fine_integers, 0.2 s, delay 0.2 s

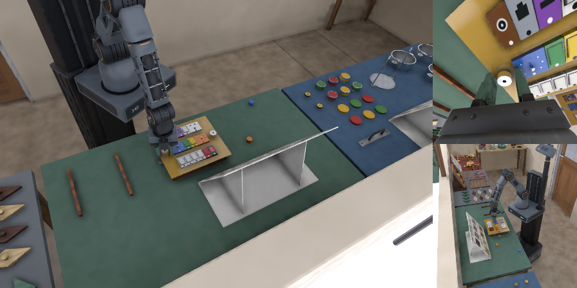R 385 -104 74, 0 -1 -100, 70 72 -1, 36. Base. Camera 878 -543 919, -33 53 -78, 80 59 6
38499,-10422,7351,-11809,-29108,97,3642,0,0,0

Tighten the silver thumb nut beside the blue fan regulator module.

38487,-10421,7334,-11706,-29153,88,1842,-3,0,1
